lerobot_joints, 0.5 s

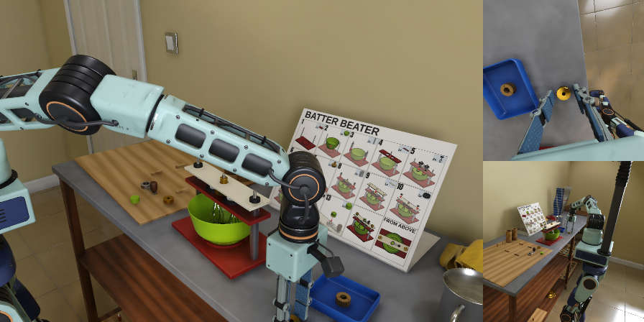R joints 73 73 33 48 -34 66 -141, 371 -581 28, 1 1 -100, -100 -8 -1, 45. Torso joints 436. Base. Camera -59 -905 559, 63 67 -39, 73 -68 0
{"j1.pos": 72.6, "j2.pos": 73.4, "j3.pos": 33.0, "j4.pos": 48.4, "j5.pos": -34.3, "j6.pos": 65.7, "j7.pos": -140.8, "grip.pos": 33, "t1.pos": 435.6, "forward.pos": 0.0, "left.pos": 0.0, "turn_left.pos": 0.0}

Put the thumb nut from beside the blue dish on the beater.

{"j1.pos": 72.3, "j2.pos": 73.4, "j3.pos": 32.7, "j4.pos": 48.7, "j5.pos": -34.6, "j6.pos": 65.3, "j7.pos": -140.3, "grip.pos": 0, "t1.pos": 435.6, "forward.pos": -0.1, "left.pos": -0.2, "turn_left.pos": 0.0}
